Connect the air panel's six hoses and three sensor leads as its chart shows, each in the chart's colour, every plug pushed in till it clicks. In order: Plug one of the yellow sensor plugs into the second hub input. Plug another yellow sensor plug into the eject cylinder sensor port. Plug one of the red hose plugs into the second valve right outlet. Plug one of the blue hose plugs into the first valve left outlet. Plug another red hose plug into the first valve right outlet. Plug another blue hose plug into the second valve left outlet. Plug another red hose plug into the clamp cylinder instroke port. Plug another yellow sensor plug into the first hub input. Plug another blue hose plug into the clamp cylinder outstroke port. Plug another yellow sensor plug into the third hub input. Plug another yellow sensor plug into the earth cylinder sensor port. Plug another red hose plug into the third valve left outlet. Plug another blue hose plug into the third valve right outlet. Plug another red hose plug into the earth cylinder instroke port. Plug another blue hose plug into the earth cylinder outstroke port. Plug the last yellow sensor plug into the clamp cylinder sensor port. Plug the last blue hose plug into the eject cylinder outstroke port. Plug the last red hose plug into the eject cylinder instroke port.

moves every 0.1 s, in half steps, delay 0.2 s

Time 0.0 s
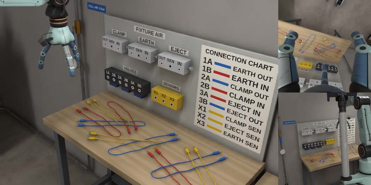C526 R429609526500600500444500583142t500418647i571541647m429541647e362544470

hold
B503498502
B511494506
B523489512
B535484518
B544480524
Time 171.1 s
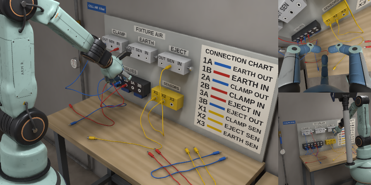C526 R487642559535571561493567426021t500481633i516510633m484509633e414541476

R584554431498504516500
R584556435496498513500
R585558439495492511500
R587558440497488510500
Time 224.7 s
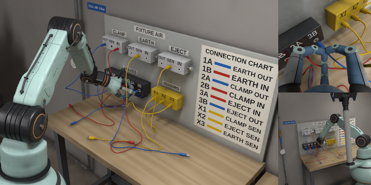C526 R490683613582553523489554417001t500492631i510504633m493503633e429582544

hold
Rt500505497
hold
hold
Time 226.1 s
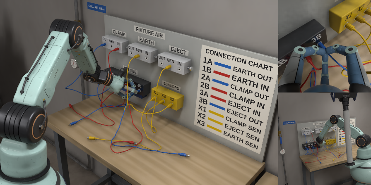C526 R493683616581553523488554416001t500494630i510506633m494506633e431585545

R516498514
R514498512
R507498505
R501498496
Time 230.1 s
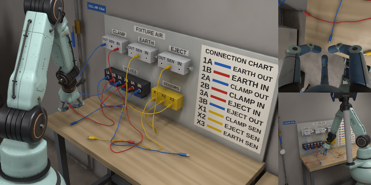C526 R415689588479586546539551423021t500482632i516509632m484509633e426560523

R507546598517494506500
R492538592512496502500
R478530583
R469524577504500499500
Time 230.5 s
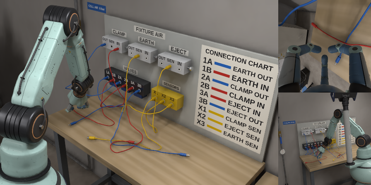C526 R416700609468578553539562432021t500482632i516509632m484509633e430575538

R466522569
R477514543
R492504517
hold
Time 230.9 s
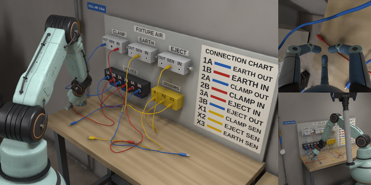C526 R410705624468578554539563433021t500482632i516509632m484509633e426583545

hold
R492516515
R482530531
R480534531
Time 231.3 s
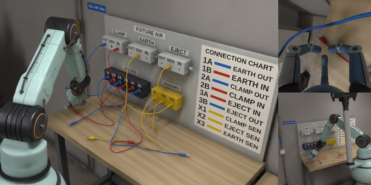C526 R409705625468577555539564433021t500482632i516509632m484509633e425584546

R487530524
R492526515
R495522509
R499512504
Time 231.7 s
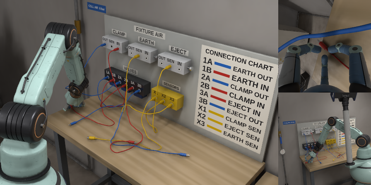C526 R406712631468577555539563433021t500482632i516509632m484509633e423591550

R498508502500502500500t500504500i496499500m504499500
R498508502i496499501
Rt500504500m504499501
Rt500504500i496499501m504499501
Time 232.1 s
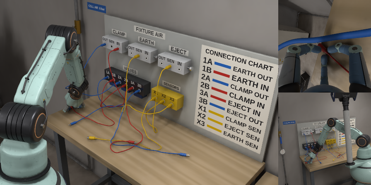C526 R405714632469577555539563433015t500485632i514507632m486507632e423592551

Rt500504500i496499500m504499500
Rt500504500i495499500m505499500
Rt500499500i495499500m505499500
Ri496498500m500501500
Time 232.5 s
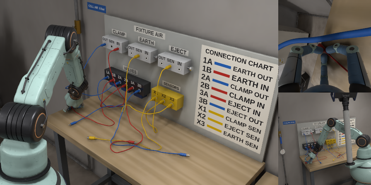C526 R405714632469577555539563433008t500488632i511505632m489505632e423592551

Rt500502499i497499498m503499498
Rt500504497i496499496m505499496
Rt500505498i496499496
R500504500t500505498i495498496m506498496
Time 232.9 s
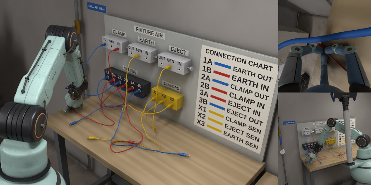C526 R405714632469577555539564433006t500487632i509504633m490504633e423592551

Ri494498495m507497495
R502502500i493497495
R502500500t500503499i492497494m508496494
R500494500t500504499i491496493m509496493
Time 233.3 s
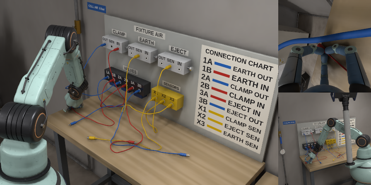C526 R405714632468577555539564433005t500490631i509504633m490505633e423592551

R500486500
R500466500
R500454500t500504498i491496494m509496494
R500468500
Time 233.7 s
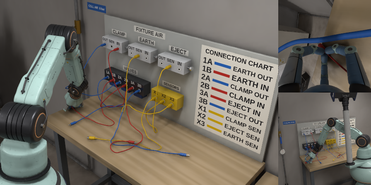C526 R405712632469577555539563433002t500492630i509503632m491504632e423589549

R500488500
Rm510496494
hold
R501498496
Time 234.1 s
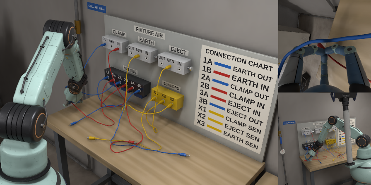C526 R405706632469577555539563433001t500493630i509503632m491504632e423586548

R511484474
R520466451
R522452435
R517442431
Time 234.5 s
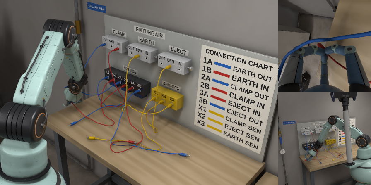C526 R407704629469577555539564433001t500493630i509503632m491504633e424581544

R505424433
R496406438500502500500
R496394438500506500500
R502390439500512500500
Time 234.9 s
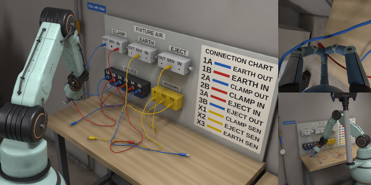C526 R410689614469577556538564433001t500493630i509503632m491504633e424565530

R516392439501520496500
R532394437505526491500
R548402437506530485500
R565412441507532479500
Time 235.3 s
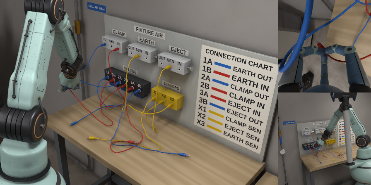C526 R413662600480576562531565430001t500493630i509503633m492504633e420549505

R580420445507532473500
R593430452504534469500
R604440462502538469500
R611450472502542471500
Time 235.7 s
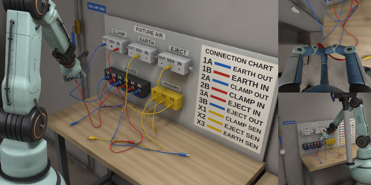C526 R428646589505574567526564428001t500493630i509503633m492504633e416542481

R621460482503552479500
R626470494507560489500
R628480510510566497500
R624486524514568502500
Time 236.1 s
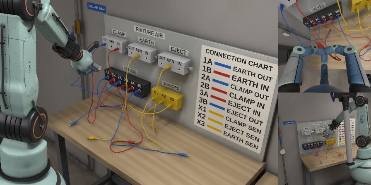C526 R453637583538569561511563423001t500493630i509503632m492504633e415541478

R616496540515560504500
R603502549512548502500
R588504557510532501500
R572502559506518499500
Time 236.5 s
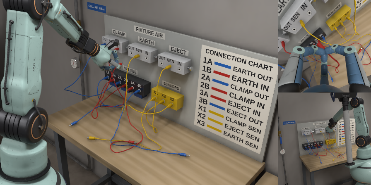C526 R479635589560566545476569432001t500493630i509503632m492504633e421545494

R562500559
R554500556502502498500
R533500534
R512500513
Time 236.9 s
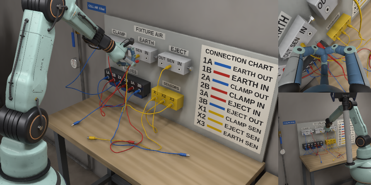C526 R494635601565565540468571437001t500493630i509503632m492504633e427551507

R500498502
hold
hold
R504496503498500500500
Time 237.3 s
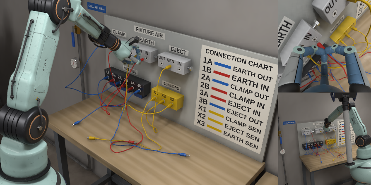C526 R497635603565564540468571437001t500493630i509503632m492504633e428552508

R507494505496500502500
R505496505
hold
R500498500
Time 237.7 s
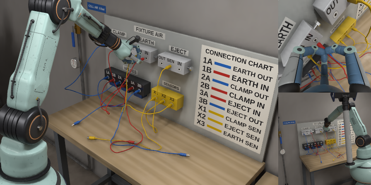C526 R498634604565566539468570436001t500493630i509503633m492504633e428552509

hold
hold
hold
hold
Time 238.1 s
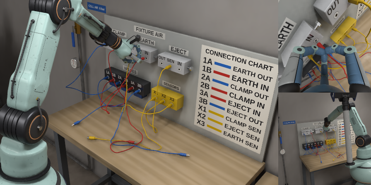C526 R498634604565566539467570436001t500493630i509503632m492504633e428552509

hold
hold
hold
hold
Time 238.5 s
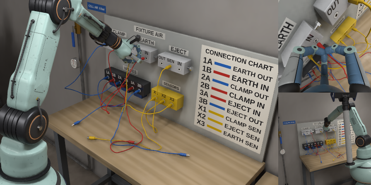C526 R498634604565566539467570436001t500493630i509503633m492504633e428552509

hold
hold
hold
hold
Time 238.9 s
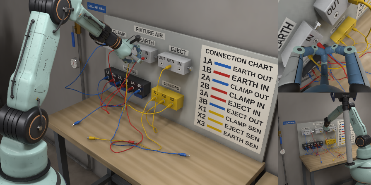C526 R498634604565566539467570436001t500493630i509503633m492504633e428552509

hold
R502502502
R504504503
R505508505
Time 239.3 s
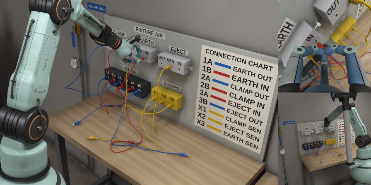C526 R498634604565566539467570436001t500493630i509503632m492504633e428552509

R503508506
R505504505
R505498505
hold
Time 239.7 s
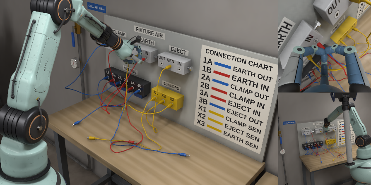C526 R499636605565566539468570436001t500493630i509503632m492504633e429553510

hold
hold
R504500503
R507500507
R509500511
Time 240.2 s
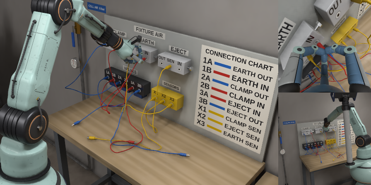C526 R499635606565566539467570436001t500493630i509503633m492504633e429553511

R512500513
R514500512
R514500514
R516502516t500503499i490495493
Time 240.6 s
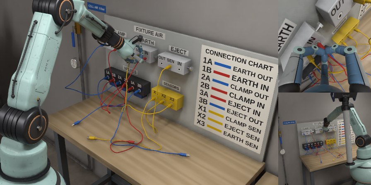C526 R501635608565566539467570436001t500493630i509504633m492505633e430554512

R516502516
R516502514
R516502516m510493493
R516504516
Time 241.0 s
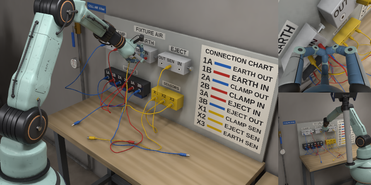C526 R502635609565566539467570436001t500495629i509506632m492507632e431555514

R514504512
R509504505
R502504498
R497504492
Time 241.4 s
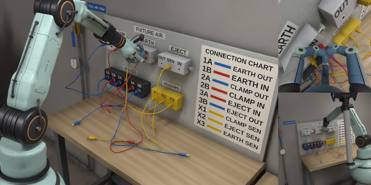C526 R502635609565566539467570436002t500496629i509507632m491507632e431555513

R495502491
R495500493
hold
R498500496
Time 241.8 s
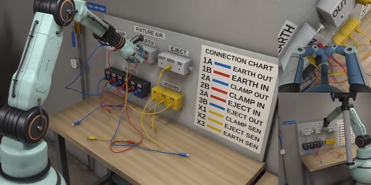C526 R501635608565565539468570436001t500493630i509503633m491504633e430554512

hold
Rt500504498
Rt500500499i494498495m506498495
Rt500494501i501503498m499502498
Rt500489502i507506499m493505499
Ri508507500m492506500
Rm493505501
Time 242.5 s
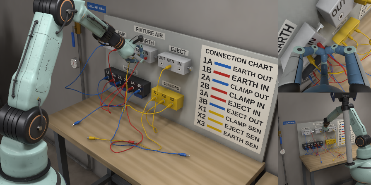C526 R501635608565566539468570436003t500490631i509504632m491504632e430554512

Ri503502501
hold
R496498497
R475482481
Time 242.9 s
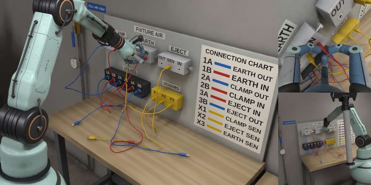C526 R501635607565566539467570436021t500482632i516510632m484509632e430554512

R453466464498496500500
R431466448494482497500
R418478440491466491500
R409494439489452489500m501500500
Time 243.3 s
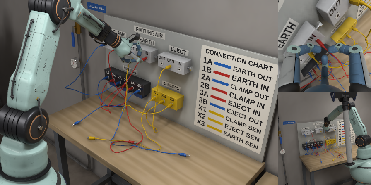C526 R491630601563565542472569433021t500482632i516510632m484510632e425548502

R404510440489444491500
R402524444494442501500
R407536453498448514500
R415548465501454526500
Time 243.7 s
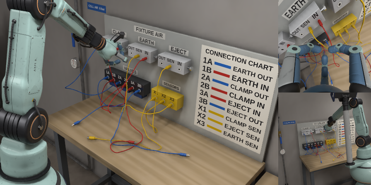C526 R474630590551565557500566425021t500482632i516510632m484510632e417542483

R422558474504460534500
R431564481502460534500
R436568488500454528500
R447566497496444519500
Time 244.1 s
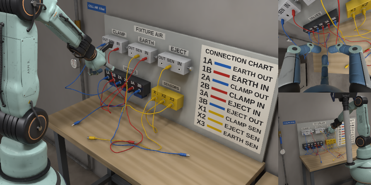C526 R455640583518569570512569428020t500482632i516510632m484510632e416541479

R454564504493434509500
R460562505492428503500
R469558508492428501500
R475556509494428501500
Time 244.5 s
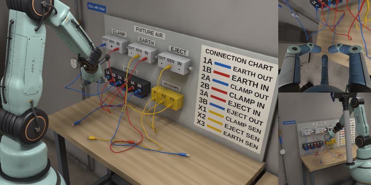C526 R442655583477573565539568438020t500482632i516510632m484510632e425545492

R477556513496428502500
R478558515496426502500
R480558519496428502500
R482560520496430501500
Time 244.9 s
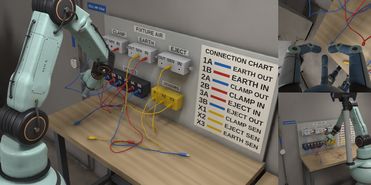C526 R435667585447575540566566464020t500482632i516510632m484510632e437556510

R483562522496428501500
R485566526496428501500
R488572530496430499500
R490576536496432497500
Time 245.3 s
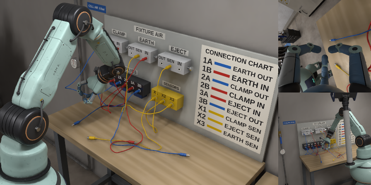C526 R432679588435575510575566497020t500482632i516510632m484510632e444573530

R493582537495436495500
R494588531497450494500
R493586521499464496500
R495554511502482498500
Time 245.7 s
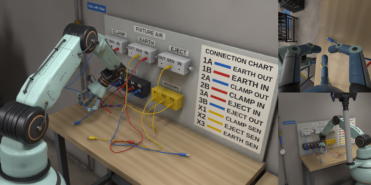C526 R430696594440576475570565530020t500482632i516510632m484510632e442597547

hold
hold
hold
R483514492
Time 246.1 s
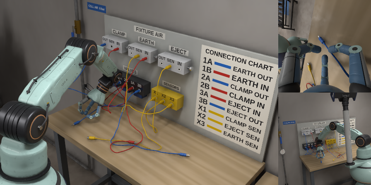C526 R430705596445577468566564539020t500482632i516510632m484510632e441604551

R468528484
R465532482
R474530485
R485528492
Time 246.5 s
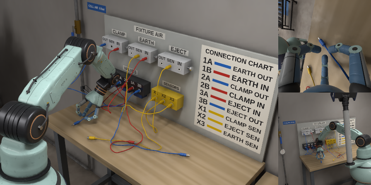C526 R425709594444577469567564539020t500482632i516510632m484510632e439603551

R494524497
R498514500
hold
R498508498498500500500i500502501
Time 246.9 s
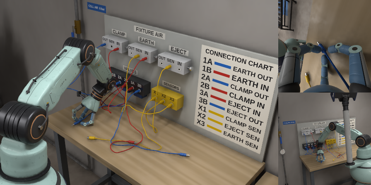C526 R423714592445577469567563539019t500482632i516508632m485507632e439605552

Ri500503501m500503502
Rm499504502
Ri500504502
R494508503m499505502
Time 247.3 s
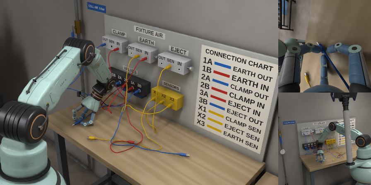C526 R423714592445578469567563539019t500482632i516507632m484507632e439605552

R491508511t500501500m501504502
R491508511t500505500i496500501m505500501
Ri497499501m506500500
Rt500505500i497498501m506499499
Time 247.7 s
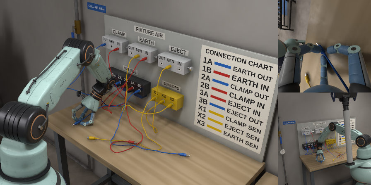C526 R422714594445578469568563538015t500484633i511507631m484506633e438606553

R496508501t500499500i497498501m501502499
R496506501t500497500i497499501
R498504500i496499501
R498502498i496499501m500503501
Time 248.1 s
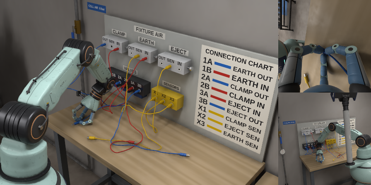C526 R422714594445578469567563538010t500485633i509504632m486505632e438606553

R500500498i496498500
R500496498t500503499i498499498m503501499
R500490500t500506497i495497495m507498497
R500476500t500508496i492496493m510496494
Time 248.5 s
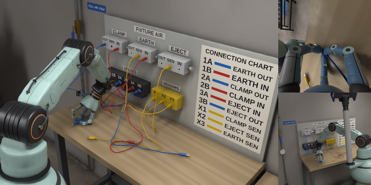C526 R421714594445577468567563538009t500484632i505503633m486506632e438606553

R500458500
R500460500t500505498m509496495
R500480500
Ri491497494
